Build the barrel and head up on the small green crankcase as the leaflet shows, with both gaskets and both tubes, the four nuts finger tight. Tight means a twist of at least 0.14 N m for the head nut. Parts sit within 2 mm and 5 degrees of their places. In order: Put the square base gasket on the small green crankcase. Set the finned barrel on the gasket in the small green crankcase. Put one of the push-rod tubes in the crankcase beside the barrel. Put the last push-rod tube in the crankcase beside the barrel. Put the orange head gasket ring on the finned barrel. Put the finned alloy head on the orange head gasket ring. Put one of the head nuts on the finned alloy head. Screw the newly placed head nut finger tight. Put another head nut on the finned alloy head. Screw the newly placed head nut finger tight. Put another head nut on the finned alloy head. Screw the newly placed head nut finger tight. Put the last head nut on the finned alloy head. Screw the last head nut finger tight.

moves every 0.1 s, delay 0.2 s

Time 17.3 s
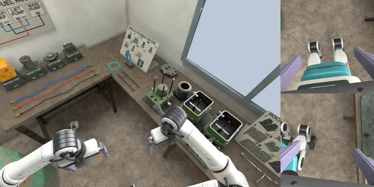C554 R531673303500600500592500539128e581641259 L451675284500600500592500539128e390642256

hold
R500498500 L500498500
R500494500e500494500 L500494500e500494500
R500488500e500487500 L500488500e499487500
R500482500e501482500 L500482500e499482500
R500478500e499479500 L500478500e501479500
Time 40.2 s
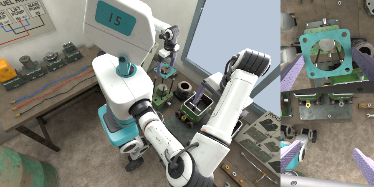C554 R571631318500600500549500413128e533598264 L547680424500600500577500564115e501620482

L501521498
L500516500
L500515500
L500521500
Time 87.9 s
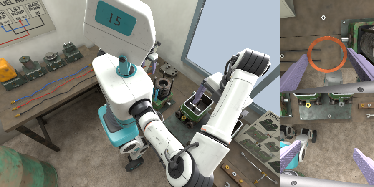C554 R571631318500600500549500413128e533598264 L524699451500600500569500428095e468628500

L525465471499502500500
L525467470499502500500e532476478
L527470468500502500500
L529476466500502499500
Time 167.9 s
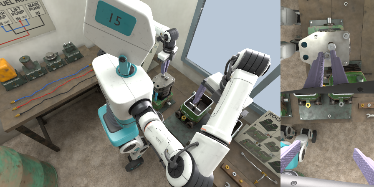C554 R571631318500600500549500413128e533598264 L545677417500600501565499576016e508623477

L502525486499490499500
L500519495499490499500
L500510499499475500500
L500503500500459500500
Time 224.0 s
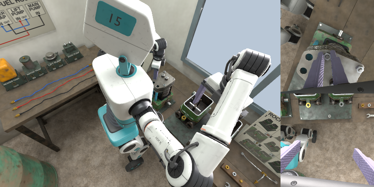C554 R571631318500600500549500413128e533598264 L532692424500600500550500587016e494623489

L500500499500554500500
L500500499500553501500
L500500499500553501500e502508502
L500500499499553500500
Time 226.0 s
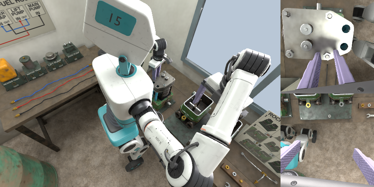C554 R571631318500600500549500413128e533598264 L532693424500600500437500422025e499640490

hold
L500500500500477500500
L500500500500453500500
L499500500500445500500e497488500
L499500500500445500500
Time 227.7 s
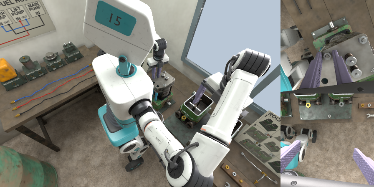C554 R571631318500600500549500413128e533598264 L532693424500600500583500556025e495626489

L500500500500445500500
L500500500500445500500
L500500500500445499500
L500500500500445500500e495486496
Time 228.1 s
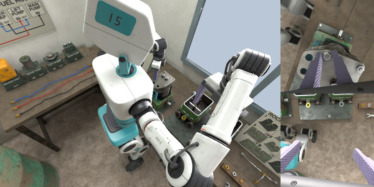C554 R571631318500600500549500413128e533598264 L532693424500600500513500599025e494621488

L500499500500445500500
L500499499500445500500
L500500500500445500500
L500500500500446500475
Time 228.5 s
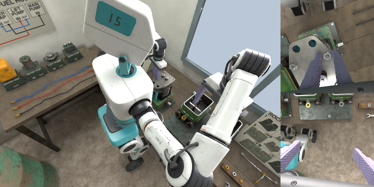C554 R571631318500600500549500413128e533598264 L532692424500600500435500576025e492615486

L500500500500456500500
L500500500500468500500e498489495
L500500500500483500500
hold
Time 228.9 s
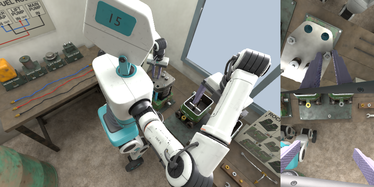C554 R571631318500600500549500413128e533598264 L532693424500600500402500520016e490611485

hold
L500500500500500500500
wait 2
L500500500500522500500
L500500500500545500500
L500500500500553500500
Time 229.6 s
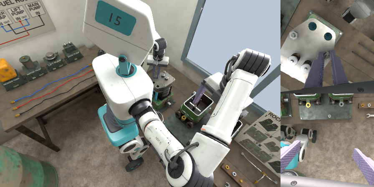C554 R571631318500600500549500413128e533598264 L532693424500600500402500519016e490611485

L500500500500553500500
L500500500500553500500e503511503
L500500500500553500500
L500500500500553500500
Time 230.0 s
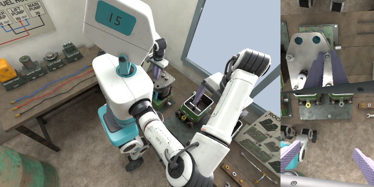C554 R571631318500600500549500413128e533598264 L532693424500600500445500583016e492617487

L500500500500553500500
L500500500500553500500
L500500500500553500500e503509502
L500500500500553500500
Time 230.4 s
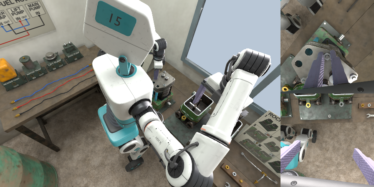C554 R571631318500600500549500413128e533598264 L532693424500600500522500598016e494623488

L500500500500554500500
L500500500500554500500
L500500500500553500500e503508500
L500500500500553500500
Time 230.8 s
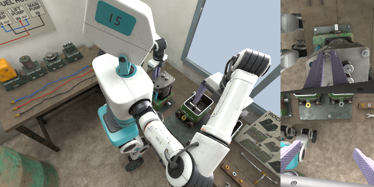C554 R571631318500600500549500413128e533598264 L532693424500600500586500551016e495628489

L500500500500553500500
L500500500500553500500
L500500500500553500500
L500500500500553500500e503507499
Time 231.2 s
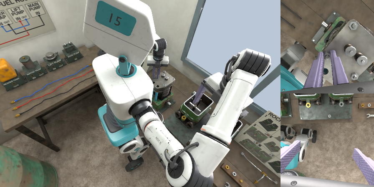C554 R571631318500600500549500413128e533598264 L532693424500600500597500474016e496632490

L500500500500553500500
L500500500500554500500
L500500500500554500500
L500500500500553500500e503505498
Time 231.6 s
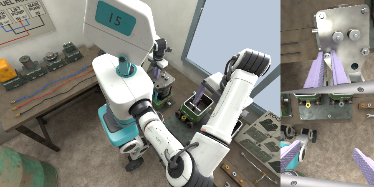C554 R571631318500600500549500413128e533598264 L532693424500600500548500412016e498636490

L500500500500553500500
L500500500500553500500
L500500500500549500515
L500500500500531500509
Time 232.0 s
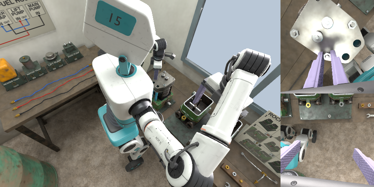C554 R571631318500600500549500413128e533598264 L532693424500600500470500405016e499639490

hold
L500500500500502500500
hold
hold
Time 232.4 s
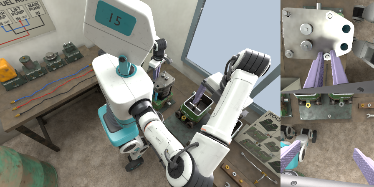C554 R571631318500600500549500413128e533598264 L532693424500600500437500422025e499641490

hold
hold
L500500500500476500500
L500500500500453500500e498489499
L500500500500445500500
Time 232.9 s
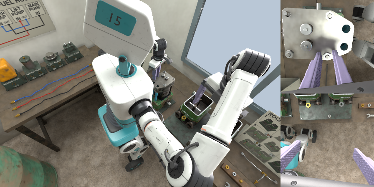C554 R571631318500600500549500413128e533598264 L532693424500600500448500414025e499640490

L499500500500445500500
L500500500500445500500
L500500500500445500500
L500499500500445500500e497489500
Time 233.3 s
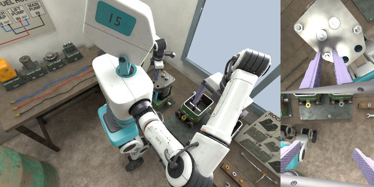C554 R571631318500600500549500413128e533598264 L532693424500600500528500404025e498636490

L500500500500445500500
L500500500500444500500
L500500500499444500500
L500499500499445500500e495489500
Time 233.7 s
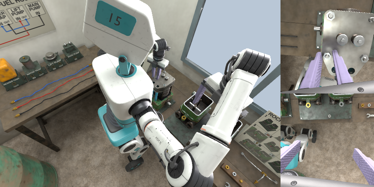C554 R571631318500600500549500413128e533598264 L532693424500600501590501457025e497632489

L500500500500445500500
L500500500500445500500
L500500500500445500500
L500500500500445500500e496487498
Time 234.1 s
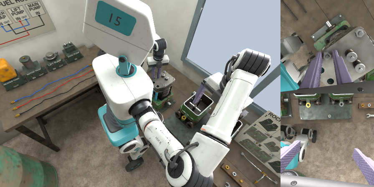C554 R571631318500600500549500413128e533598264 L532693424500600500592500538025e495628489

L500500500500445500500
L500500499500444500500
L500500500500444500500
L500500500500445500500
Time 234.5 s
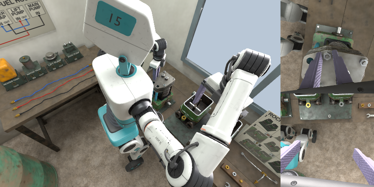C554 R571631318500600500549500413128e533598264 L532693424500600500523500597025e494623488

L500500500500445500500e496486496
L500500500500445500500
L500500500500445500500
L500500500500445500500
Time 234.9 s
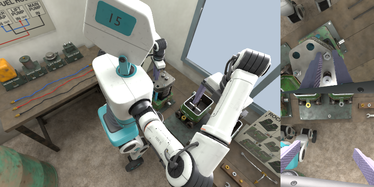C554 R571631318500600500549500413128e533598264 L532693424500600500444500583025e492617487

L500499500501447500475e497485494
L500499500500456500500
L500500500500468500500
L500501500500483500500
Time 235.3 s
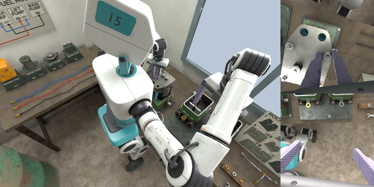C554 R571631318500600500549500413128e533598264 L532693424500600500405500531025e491612485

L500500500
L500500500500499500500
hold
hold
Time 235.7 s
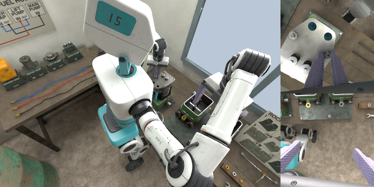C554 R571631318500600500549500413128e533598264 L532693424500600500401500515016e490611485

hold
L500500500500522500500
L500500500500544500500
L500500500500552500500e503510504
L500500500500552500500
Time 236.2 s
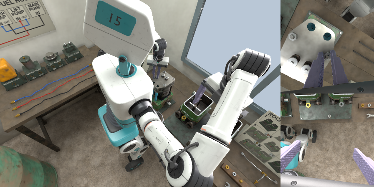C554 R571631318500600500549500413128e533598264 L532693424500600500407500537016e491614486

L500500500500551500500
L500500500500551500500
L500500500500552500500
L500500500500552500500
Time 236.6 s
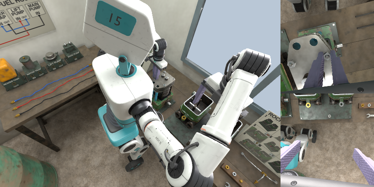C554 R571631318500600500549500413128e533598264 L532693424500600500460500592016e493619488

L500500500500552500500e503509502
L500500500500552500500
L500500500500552500500
L500500500500552500500
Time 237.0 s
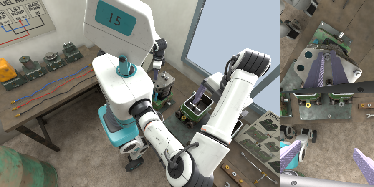C554 R571631318500600500549500413128e533598264 L532693424500600500537500593016e494624489

L500500500500552500500
L500500500500552500500e502508501
L500500500500552500500
L500500500500552500500
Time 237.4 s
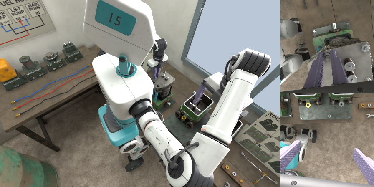C554 R571631318500600500549500413128e533598264 L532693424500600500592500539016e495628489

L500500500500552500500
L500500500500552500500e503507499
L500500500500551500500
L500500500500551500500
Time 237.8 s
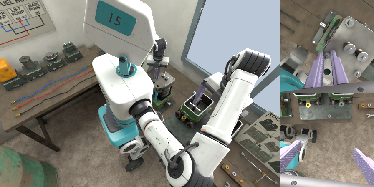C554 R571631318500600500549500413128e533598264 L532693424500600500593500463016e497633490

L500500500500552500500
L500500500500552500500
L500500500500552500500e502505499
L500500500500549500500
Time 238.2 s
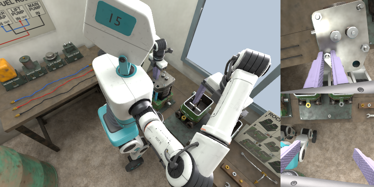C554 R571631318500600500549500413128e533598264 L532693424500600500540500408016e498637490

L500500500500531500500
hold
hold
hold
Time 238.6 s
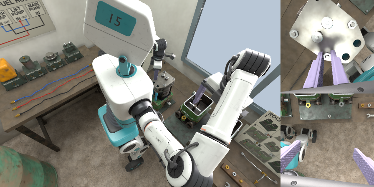C554 R571631318500600500549500413128e533598264 L532693424500600500486500401017e498638490

L499500500500501500514
L499500500500501500511
hold
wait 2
L501500500
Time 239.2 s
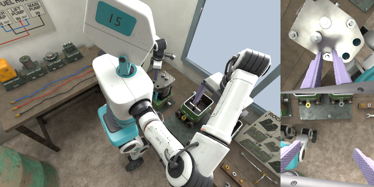C554 R571631318500600500549500413128e533599264 L532693424500600500485500401031e498638490

hold
hold
hold
hold
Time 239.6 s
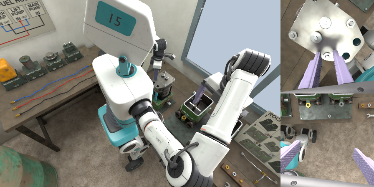C554 R571631318500600500549500413128e533599264 L532693424500600500485500401028e498638490

hold
L500490500
L500481503501497500500
L503482514501492499500
L507488527500487498500
L508494536500483498500
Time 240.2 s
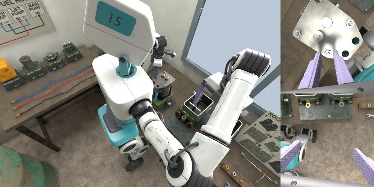C554 R571631318500600500549500413128e533599264 L533687426501600501490501400028e497635490

L509499540501482497500
L510502541501482497500
L510502541501482497500
L510504540501482497500
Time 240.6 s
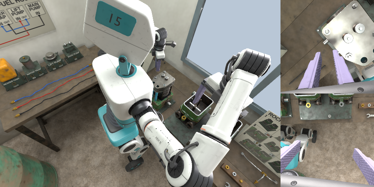C554 R571631318500600500549500413128e533599264 L537686443504600501517500401028e485637497

L510506539501482497500e481503507
L511509537501482497500e483503506
L513511535502483497500e489505504
L514517537503483497500e492508503
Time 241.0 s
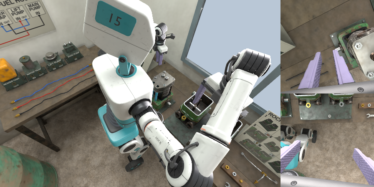C554 R571631318500600500549500413128e533598264 L542689460508600504543500410028e477639500

L516522539505483496500e492507503
L518526538506483495500e496510502
L519530536506483495500e500513501
L519534534506484495500e503514500
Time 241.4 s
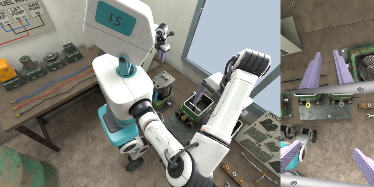C554 R571631318500600500549500413128e533598264 L548698477511599512565502424028e474643501

L519536533506484495500e506513499
L520536532506483495500
L520536532506483495500
L519536533506484495500
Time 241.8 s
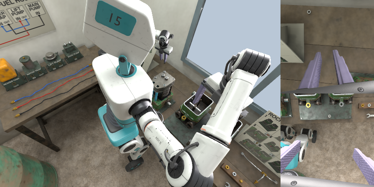C554 R571631318500600500549500413128e533598264 L557713492513596523582503443028e477649501

L518536533506484495497
L517536534506485495500
L515536535507487496500
L513537536507489497500
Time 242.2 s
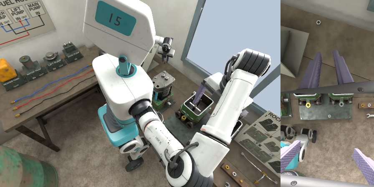C554 R571631318500600500549500413128e533598264 L565731509511593536595501467028e483656498

L512536536506490497500
L511535536506491497500
L510532534506492498500
L508526526505493498500
